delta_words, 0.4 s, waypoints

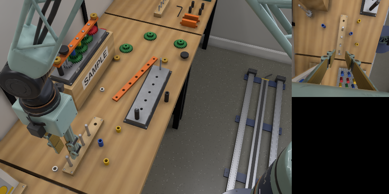R -241 752 400, 1 100 1, 94 -1 -35, 43. Camera 878, 0 78 62, 100 0 0

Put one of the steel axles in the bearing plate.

R left 6 down 6 near 6 tipnear 1 tipleft 1 close 15
